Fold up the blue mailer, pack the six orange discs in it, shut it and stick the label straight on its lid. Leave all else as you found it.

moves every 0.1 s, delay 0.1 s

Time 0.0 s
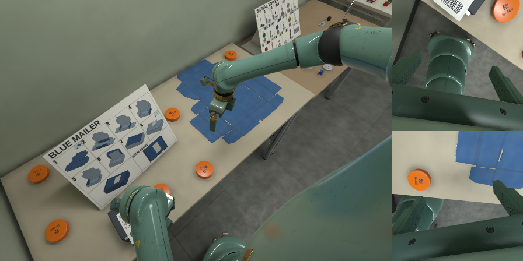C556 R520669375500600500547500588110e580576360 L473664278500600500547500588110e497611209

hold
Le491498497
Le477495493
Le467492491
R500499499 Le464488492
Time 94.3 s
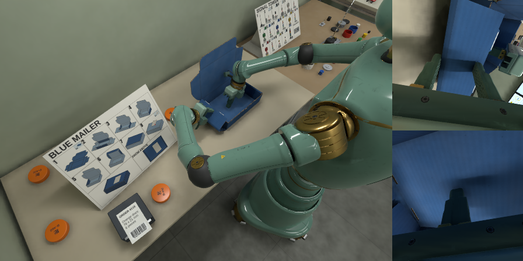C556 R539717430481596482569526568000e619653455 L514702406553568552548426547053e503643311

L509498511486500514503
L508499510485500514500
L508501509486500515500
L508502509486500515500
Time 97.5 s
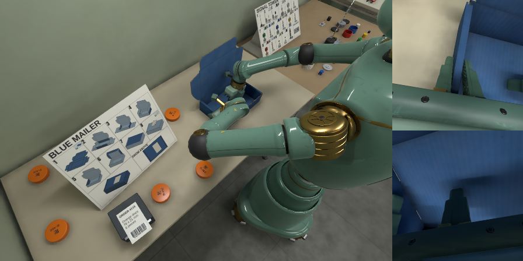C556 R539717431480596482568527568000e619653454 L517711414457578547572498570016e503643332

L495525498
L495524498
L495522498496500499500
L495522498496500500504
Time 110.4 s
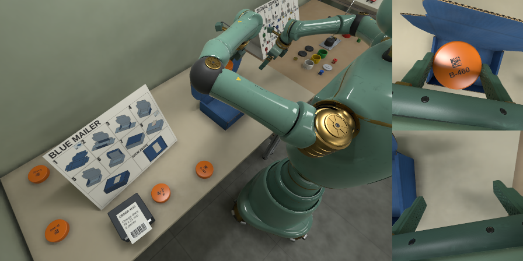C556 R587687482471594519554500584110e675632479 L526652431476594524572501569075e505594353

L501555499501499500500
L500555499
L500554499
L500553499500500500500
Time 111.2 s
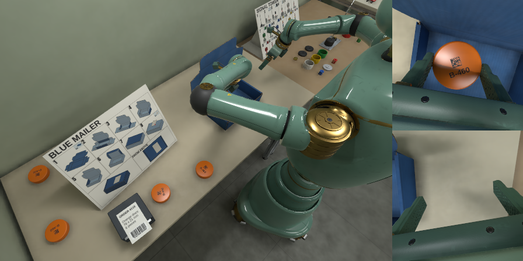C556 R587687482471594519554500584110e675632479 L527692431476594524571500570075e505620357

hold
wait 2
L499499499
hold
L499499499
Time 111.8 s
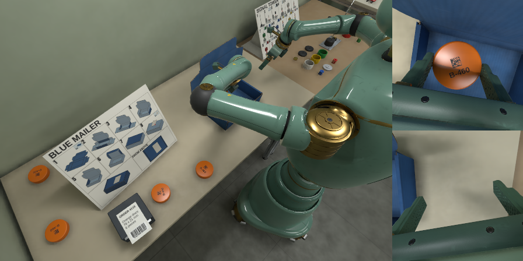C556 R587687482471594519554500584110e675632479 L527692431476594524571500570075e505621357

hold
hold
hold
L500518501
L500538501
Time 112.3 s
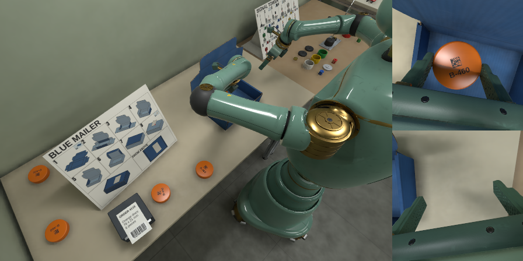C556 R587687482471594519554500584110e675632479 L526692431476594524571500570075e505621356

L500547500
L500544499
L501533499
L501521499501500500514
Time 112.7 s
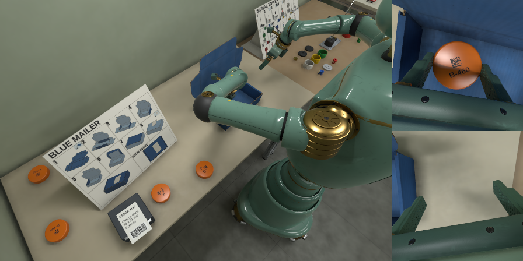C556 R587687482471594519554500584110e675632479 L526711431476594524571501570075e508634358

L501509500501500500511
L501506499
L500501500500500500500
L501496499
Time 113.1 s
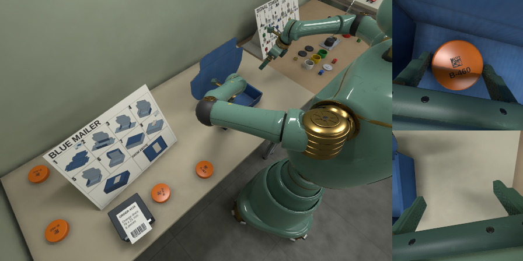C556 R587687482471594519554500584110e675632479 L526715431476594524571500570086e509635358

L501478499
L499460498e489474497
L496455495500501500500
L492459491499503500524
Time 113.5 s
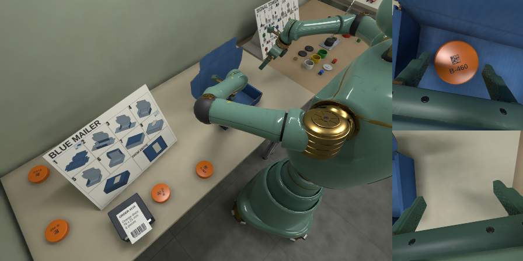C556 R587687482471594519554500584110e675632479 L526706431476594525571500570086e507630357

L484467483499507500500
L477474475500509500500
L471482469500511500500
L467487467500513500500
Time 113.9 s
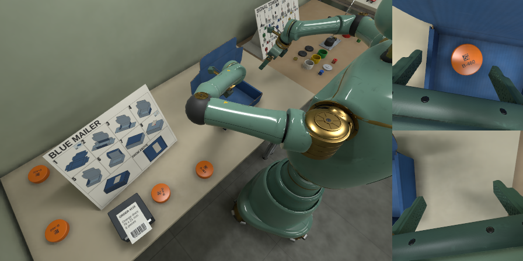C556 R587687482471594519554500584110e675633479 L520692424478594526577500564110e500621347

L466489465499513500500
L470489466499512500500
L482493478500508500500
L493497491
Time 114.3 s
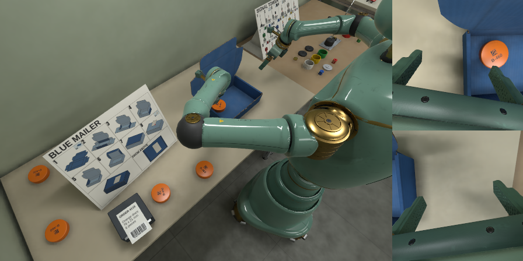C556 R587687482471594519554500584110e675633479 L507687410483594530588500548110e496619325

hold
hold
hold
B500494505
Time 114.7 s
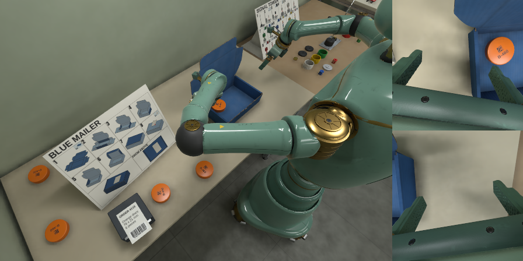C556 R587687482471594519554500584110e675633479 L505686408484594530589500546110e496618322

B500483514
B501470524
B501460532
B501453539
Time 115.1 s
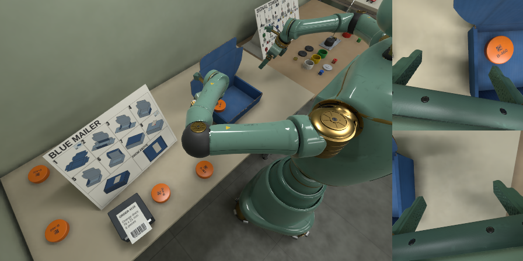C556 R587687486470594517550500587110e675633490 L509686407483594530586500550110e507618322

B502449542
B502447544
B502448542
B501453537
